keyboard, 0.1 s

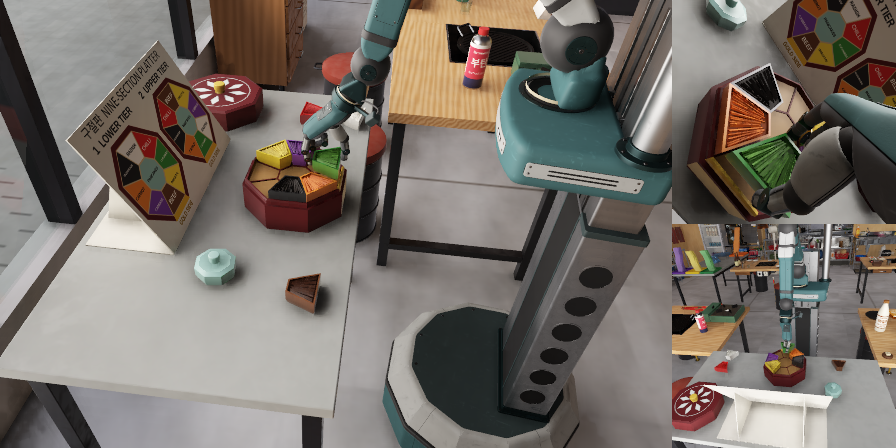R 1 666 963, 15 98 14, -99 16 -4, 39, tips 15 9 124, 15 82 126, 6 44 64. Base. Camera 793, 2 67 75, 100 -3 0

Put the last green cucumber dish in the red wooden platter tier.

> f6 x15
